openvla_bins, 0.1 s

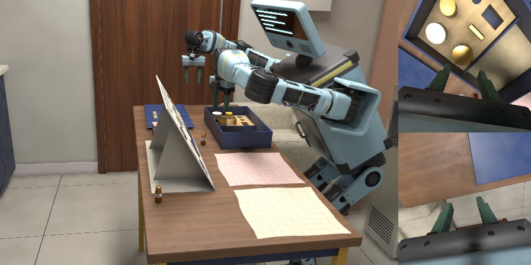R -33 -259 1970, -4 94 35, -98 2 -18, 48. L 90 -109 1657, -4 94 35, 62 30 -73, 56. Base. Camera 589, 4 -94 -35

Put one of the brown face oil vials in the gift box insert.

128 128 128 128 128 128 112 122 132 117 128 137 131 122 128 128 128
